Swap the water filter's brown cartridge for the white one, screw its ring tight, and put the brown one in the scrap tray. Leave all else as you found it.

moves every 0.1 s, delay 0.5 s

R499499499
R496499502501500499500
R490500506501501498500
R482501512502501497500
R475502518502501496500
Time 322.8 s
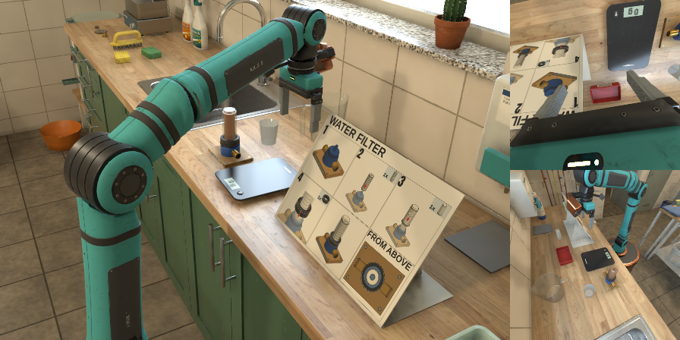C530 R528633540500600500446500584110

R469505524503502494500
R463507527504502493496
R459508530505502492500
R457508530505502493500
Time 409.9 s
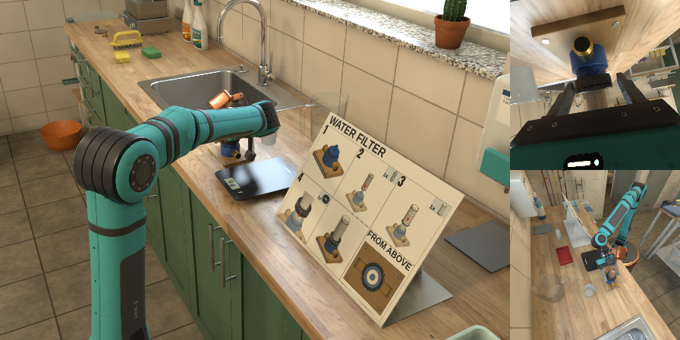C530 R480676608459557571413499450076

R502498499500521499500
R502498498500519499500
R501498498501518499500
R501498499501515500500
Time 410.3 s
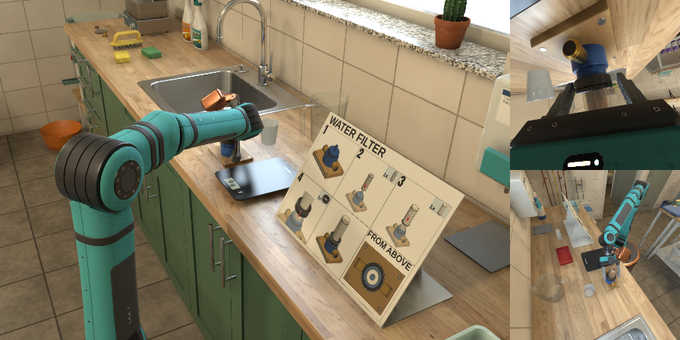C530 R481677608480558579403499475076

R501498499501513500500
R501498498500511500500
R501498498500511500500
R501498498500510500500
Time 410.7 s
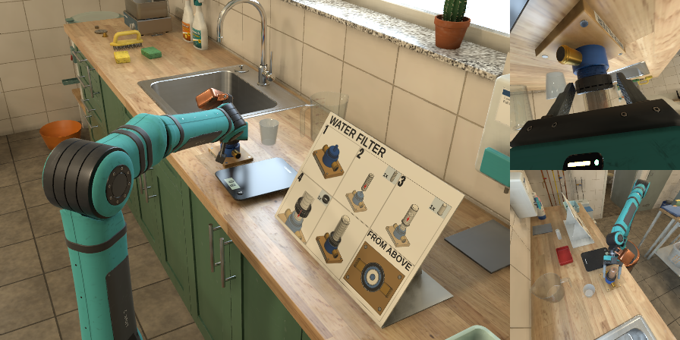C530 R482677608501558581400500502076

R500499498500510500500
R501499498500509500500
R501499498500510500500
R501498498500510499500
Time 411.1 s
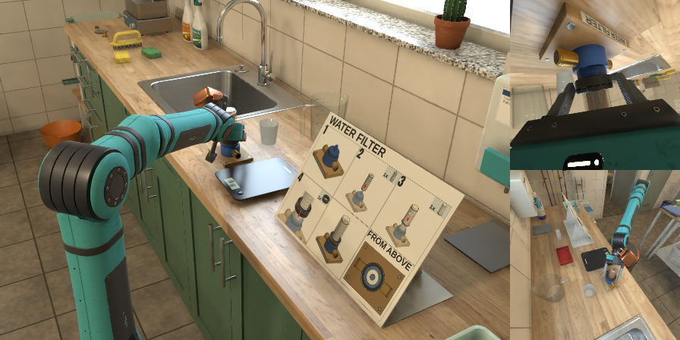C530 R482677608515557580402500519076

R501499498500511499500
R501498498500512500500
R501499498501514500500
R501498498501516500500
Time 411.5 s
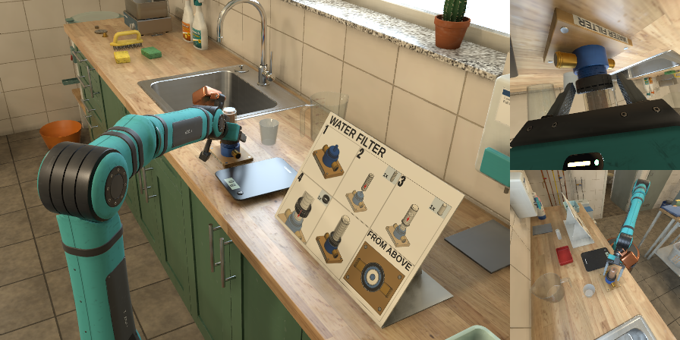C530 R482677608525558578405500531076

R501499498500519500500
R501498498500521500500
R502498497500522500500
R502498497500522499500
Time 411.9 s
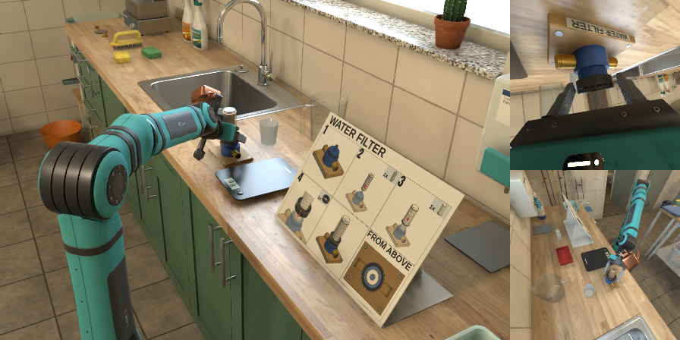C530 R483677608535558574410500543076

R501498496500522499500
R501498497500522499500
R501498497500522500500
R501498497500522500500
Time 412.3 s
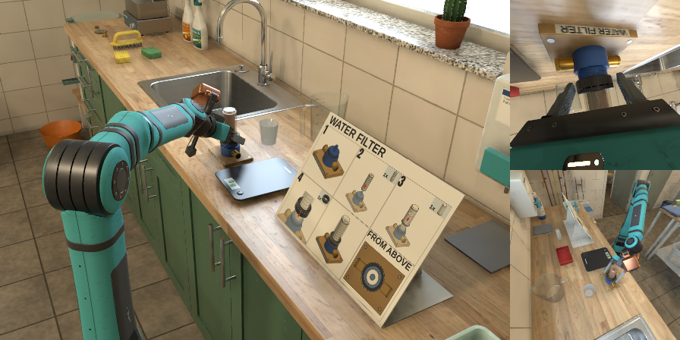C530 R483677607550558564422500562076

R500499497500522500500
R501499496500522499500
R501500496500522500500
R501499496500522500500
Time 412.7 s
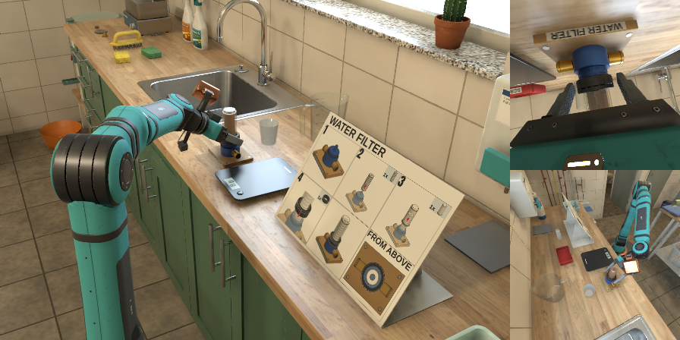C530 R484677606566557548441500581076

R501499496500522500500
R501499496499522499500
R500499497499522500500
R500499498499522500500
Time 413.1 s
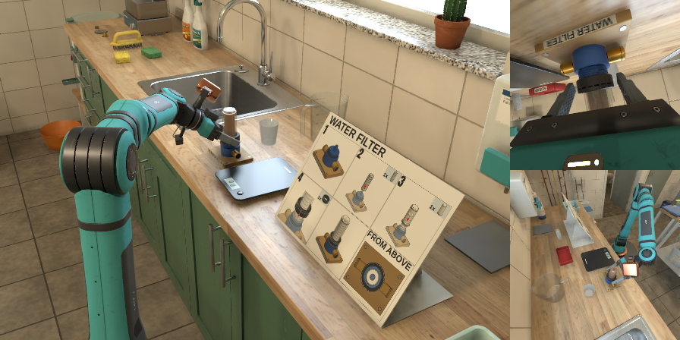C530 R484677606577557529465500594076

R500499497500522500500
R500499496500522500500
R499499496500522500500
R499499496500520500500
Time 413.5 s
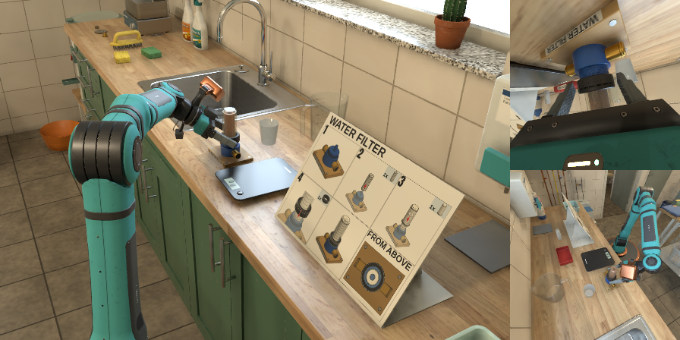C530 R485677605582557507492499600076

R499499497499517499500
R499499497499513500500
R499499498500509500500
R500499499500505500500
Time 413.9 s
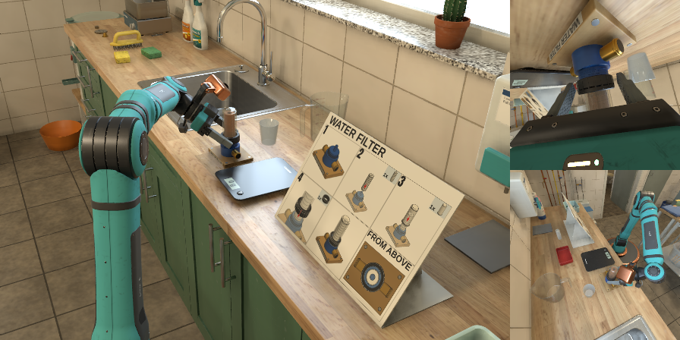C530 R485677604580557484519500598076

hold
R500498499
R499498498500500500460
R499498498500500500460
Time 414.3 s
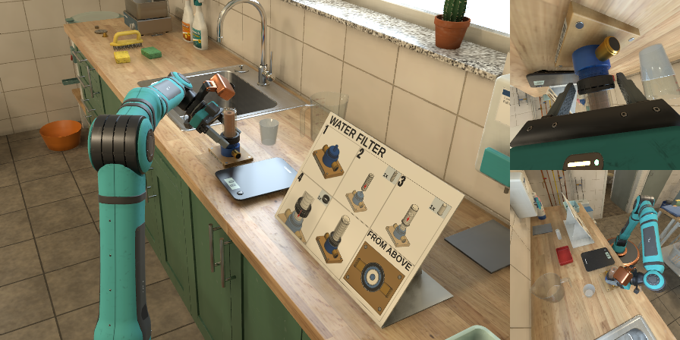C530 R485677603575557467540500591076

R500498499500500500460
R500498498500500500460
R499498498500500500490
R499498498500500500490
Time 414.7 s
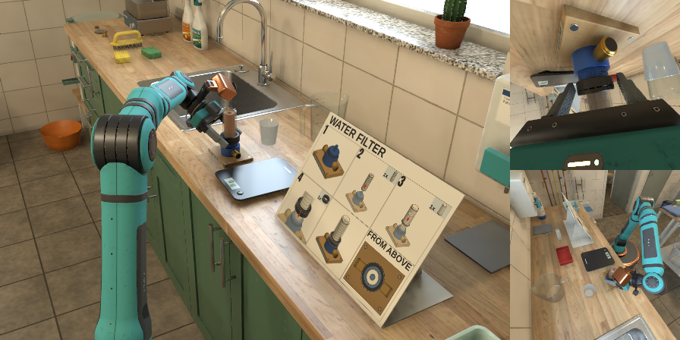C530 R485677603573557463545500590076

R499498498500500500490
hold
hold
hold
hold
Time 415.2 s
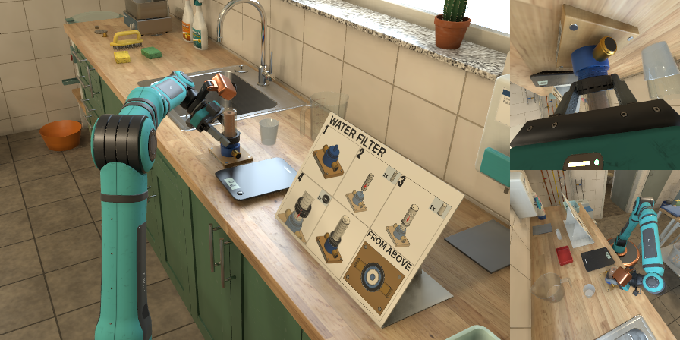C530 R485677604573557464544500590058

R500498498500497500500
R500498498500494500500
R500498499500490500500
R500497499500488500500
R500497499500484500500
R500497500500482500500
R500497500500480500500
R499497500500480500500
R499498500500480500500
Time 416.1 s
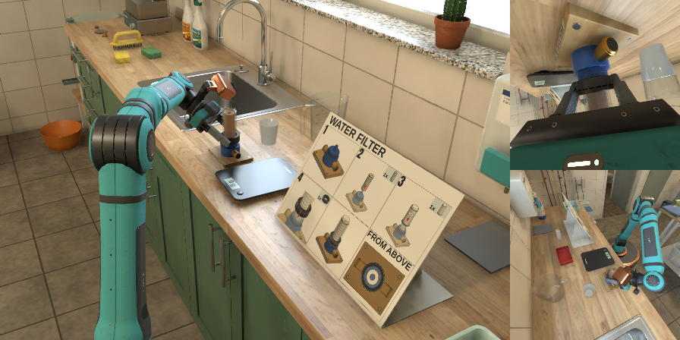C530 R485677604576557468539500592058

R499498500500479500500
R499499500500479500500
R499498500501479500500
R498498500501480501500
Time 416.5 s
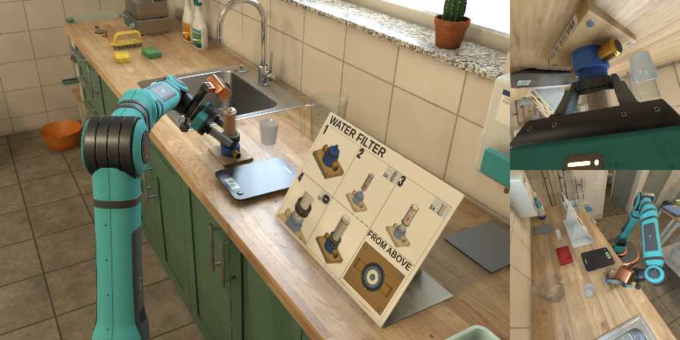C530 R485677604580557483521500598058

R498498500500480501500
R498498500500480500500
R498498500500479500500
R498497501500479500500
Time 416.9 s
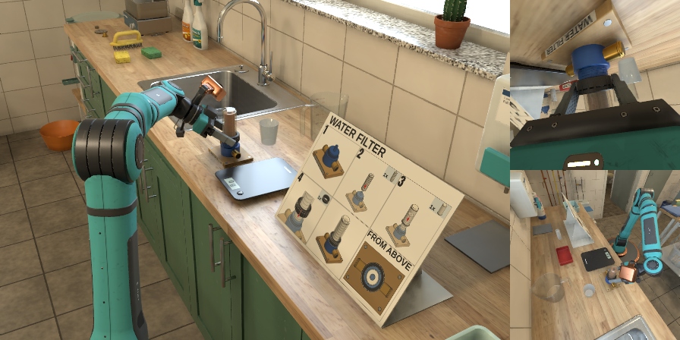C530 R485677605582557506493500600058

R498498501500479501500
R498498501500479501500
R499498501501480501500
R499498500501480500500
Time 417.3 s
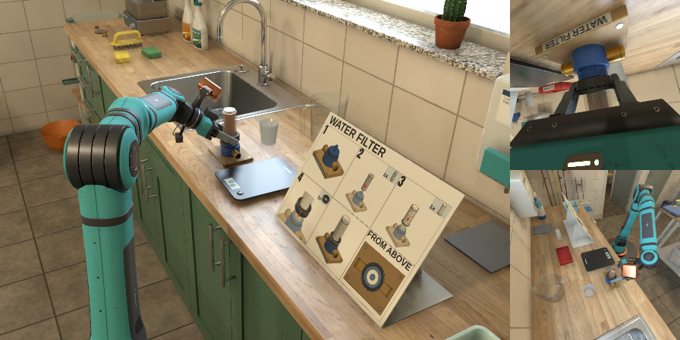C530 R485677606579557523472500596058

R499498500500480500500
R498499499500479500500
R497498500500479501500
R498498499501481501500
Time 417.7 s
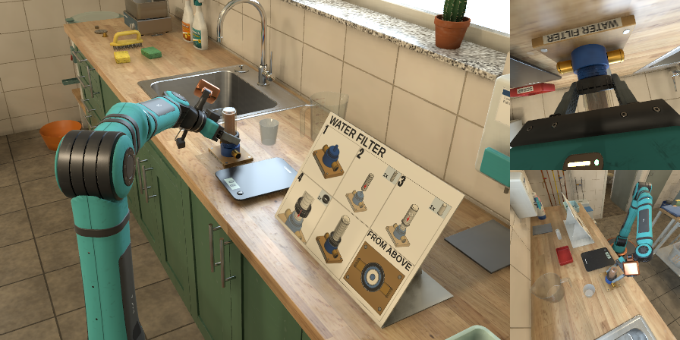C530 R484676607569557544446500584058

R498498499500483500500
R499498499500485500500
R499498500500487500500
R499498499501488500500
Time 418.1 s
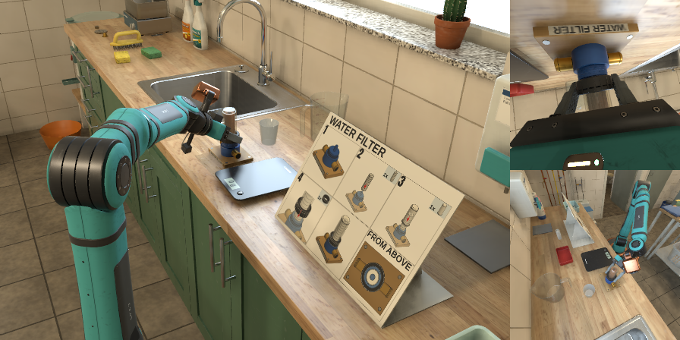C530 R484676607556557560426501568058

R499498499501490500500
R499498499500491500500
R498498499500491500500
R498499499500491500500
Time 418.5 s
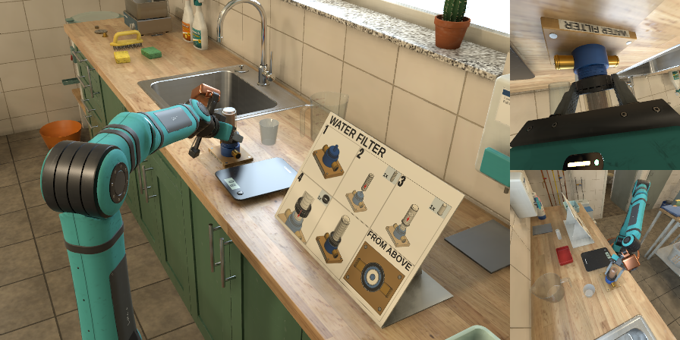C530 R483676608541558571413500550058

R499499499500492500500
R499499499500492500500
R499499500500492500500
R499499499500492500500
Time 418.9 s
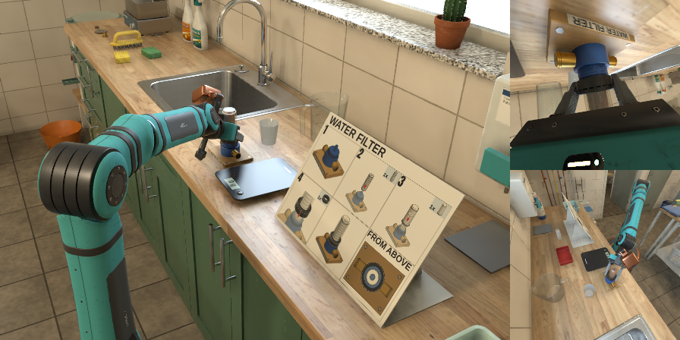C530 R483676608531557576407500538058

R499498499500492500500
R498498499500491500500
R498498499500490500500
R499498499500488500500
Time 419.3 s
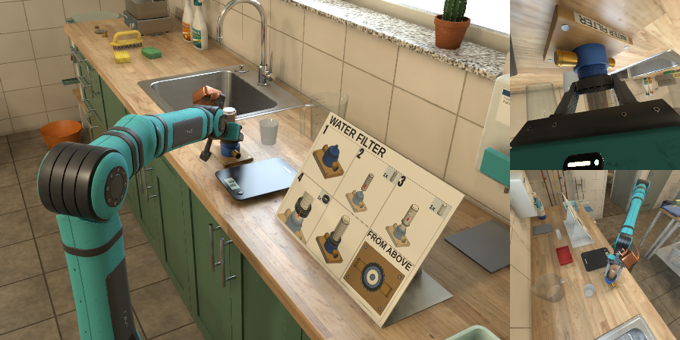C530 R483676608523557579404500528058

R499498499500487500500
R498498499500485500500
R497498498500484500500
R497498499500482501500
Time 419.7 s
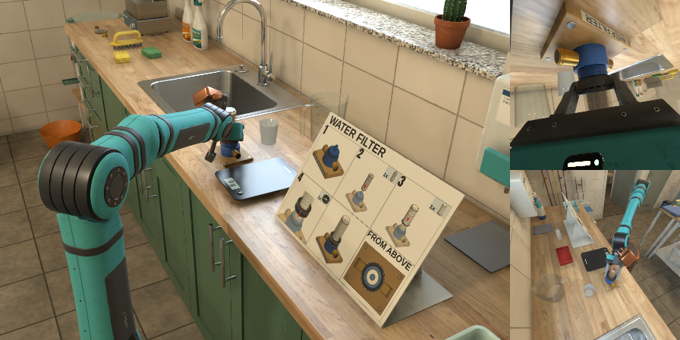C530 R482676608516558580402500519058

R497497499500480501500
R498498499501480501500
R498497497501480500500
R497497497501480500500
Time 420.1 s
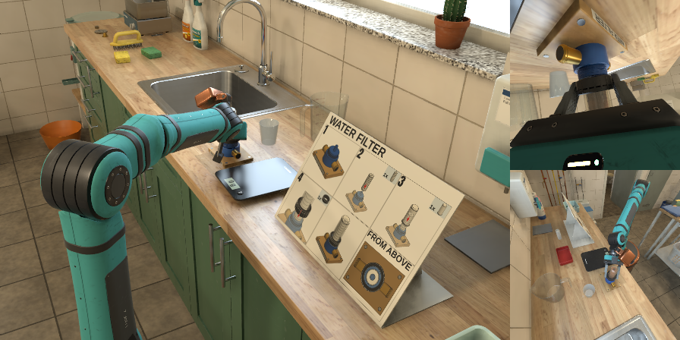C530 R482676608502558582400500502058

R497498497500479500500
R497499498500479500500
R498499498499480500500
R499499498499480500500
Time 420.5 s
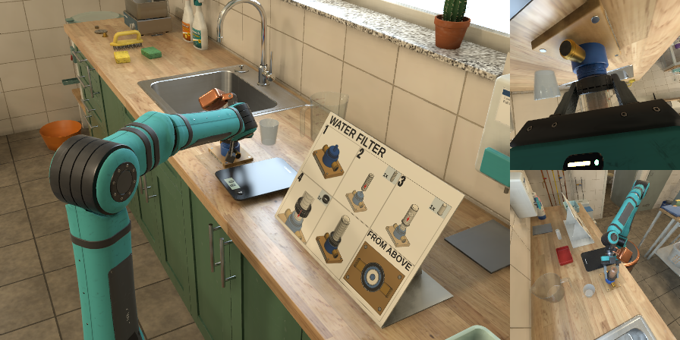C530 R481676608482558580402500479058

R498499498500480500500
R499499497500479500500
R498499497500480501500
R498498497499480501500
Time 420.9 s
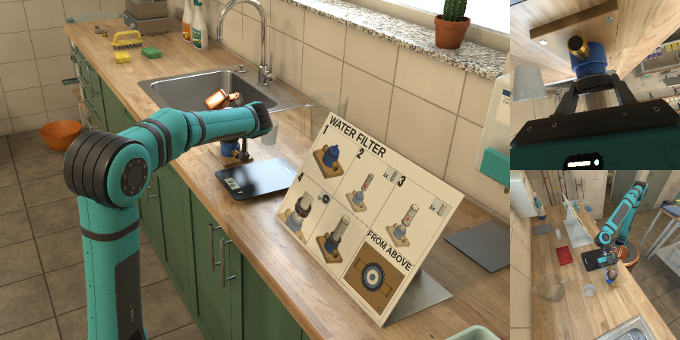C530 R480676608465557574409500458058

R498499497499480500500
R499498497500481500500
R499498497500484500500
R499498497500488500500
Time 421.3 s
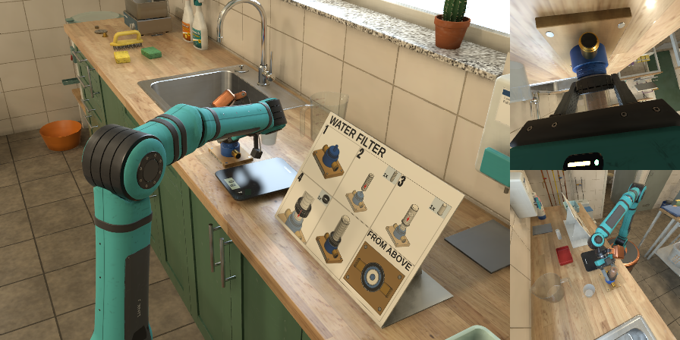C530 R479676607448557563423500436058

R499499497500492500500
hold
R500499498500498500500
hold
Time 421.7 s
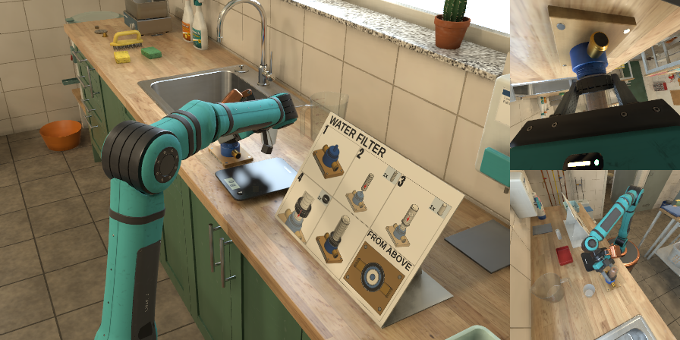C530 R479676606433557546443500417058

R500499499
hold
hold
R499496499
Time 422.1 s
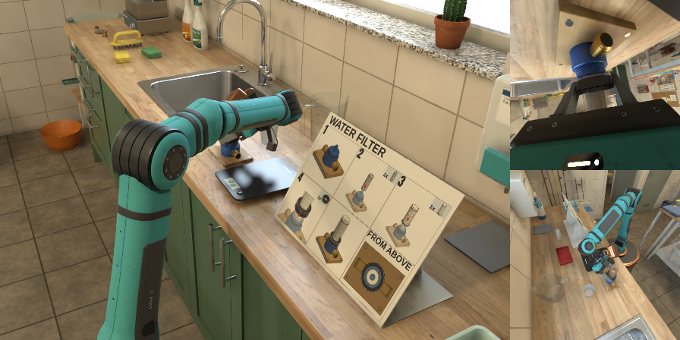C530 R479676606427557538454500411058

R499492499
R499487499
R500482499
R500479499
R500478499
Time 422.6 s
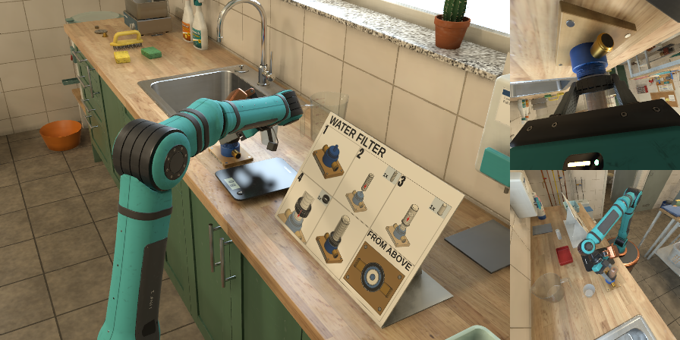C530 R479676606427557537454500411058

R499477499
R499477499
R499476499
R500476499
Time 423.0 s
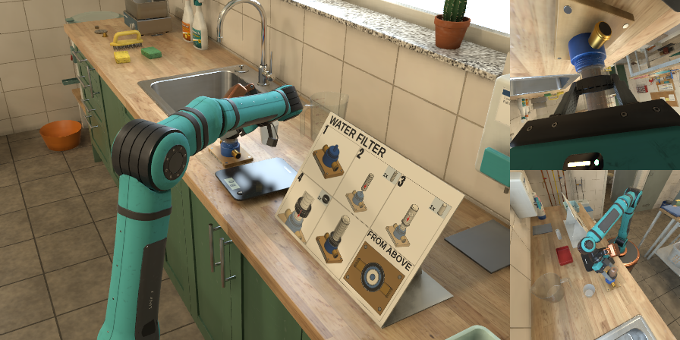C530 R479672606427557537454500411058

R500475499
R499476498
R499475498
R499477499
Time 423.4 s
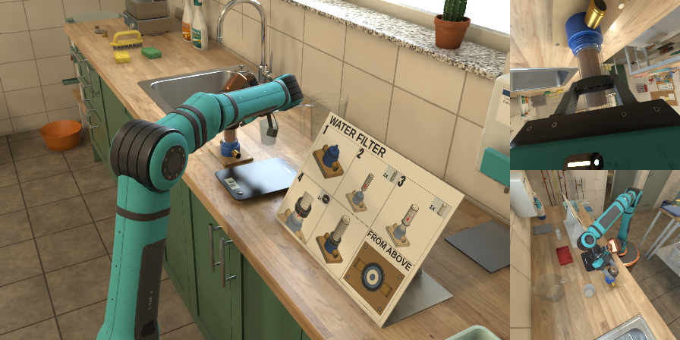C530 R479664606427558537454500411058

R499479500
R499483499
R499487498
R500492498
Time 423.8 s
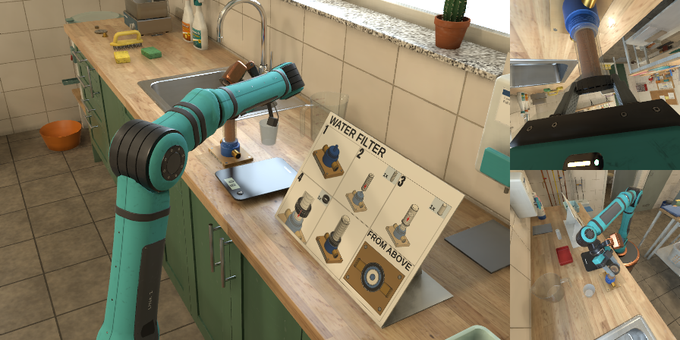C530 R479656606427558537454500411058

hold
R501498499
hold
hold
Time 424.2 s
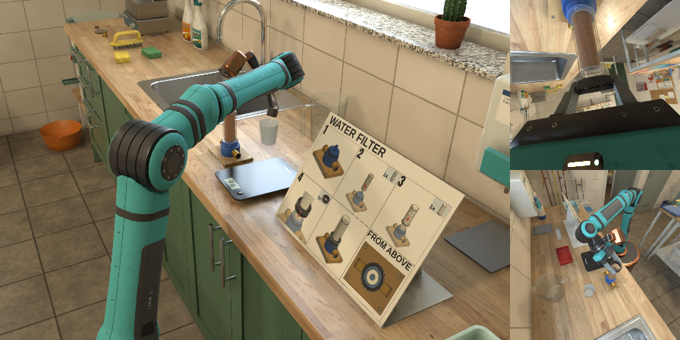C530 R479649606427558537454500411058

hold
R497498499500503500500
R495498500500506500500
R493498502500510500500
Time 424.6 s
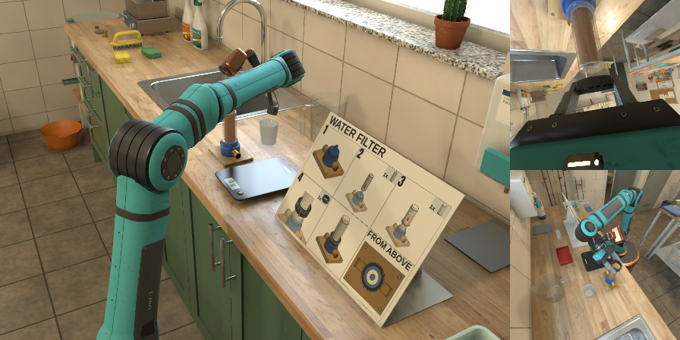C530 R479648606427557537454500411058

R491499504500513500500
R489500505500516500500
R488499505501519500500
R488498505501521500500
R488498506501521500500
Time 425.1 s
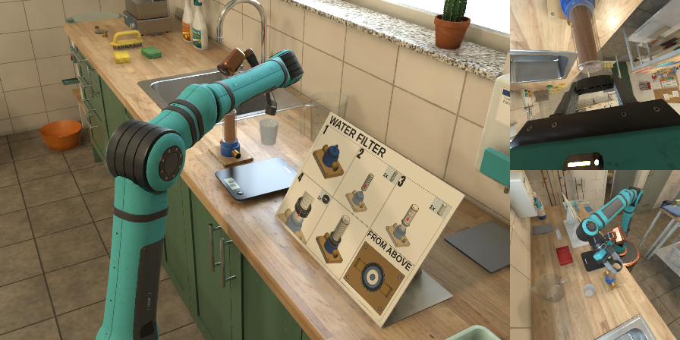C530 R478648607428557539452500412058

R488500507500521499500
R488500507500521499500
R487500506501521500500
R487499506501521500500
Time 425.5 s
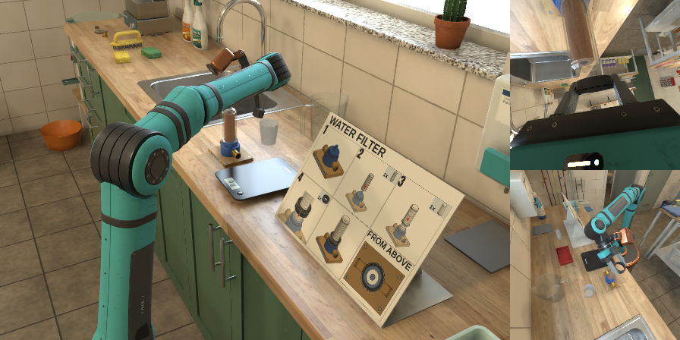C530 R474648609438557554434499425058

R487500507501521500500
R488499508500521499500
R488500508500521499500
R487499507500521500500
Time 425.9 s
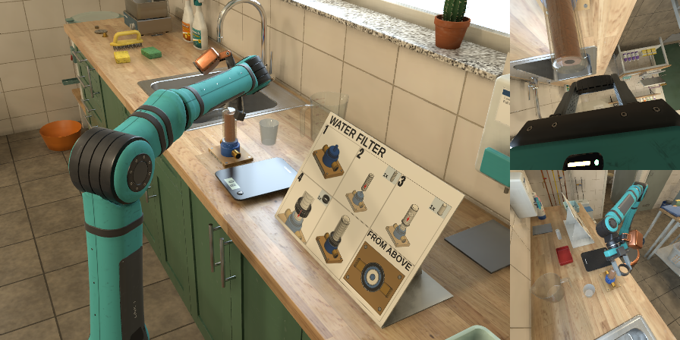C530 R470648612454558568417499444058

R488500507500521500500
R489499507501520500500
R489500506501519499500
R489501505501517499500
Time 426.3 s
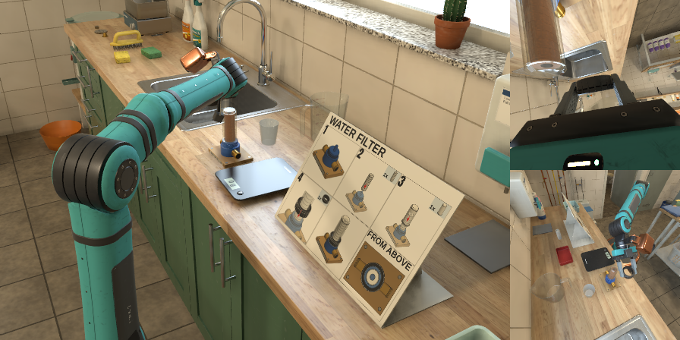C530 R465649615473558577405500468058

R489503504500516500500
R490505503500515500500
R491507503500515500500
R492507503501514500500
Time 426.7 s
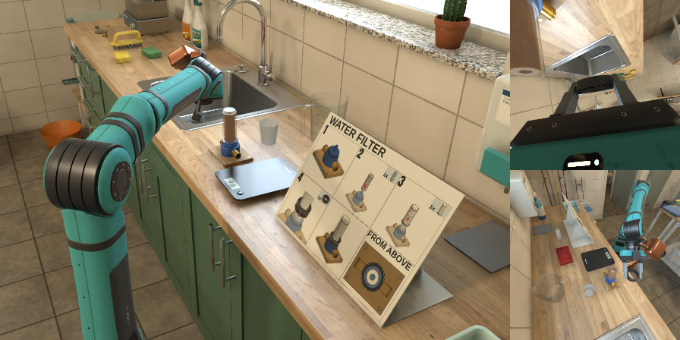C530 R461649618494558581400500493058

R492508504501514500500
R492511504500515500500
R491515504500516500500
R490517504500517500500
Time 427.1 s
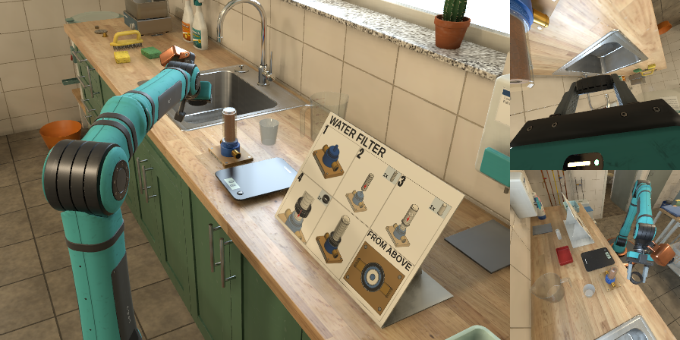C530 R458651620510558581401500513058

R489521505501518500500
R488526505500519500500
R489536504500518499500
R490544503500516499500
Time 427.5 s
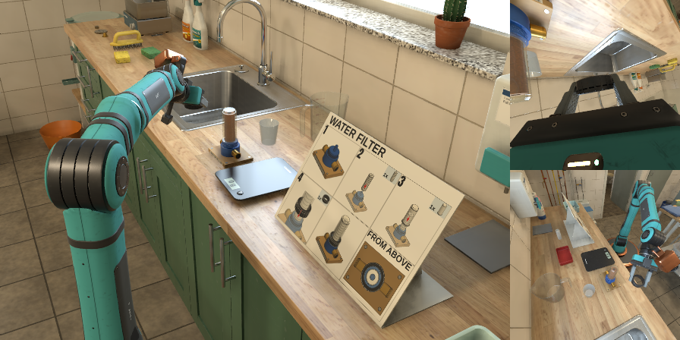C530 R455655622523558579404500528058

R493546501
R496540499500505500500
R498531498
R500524498
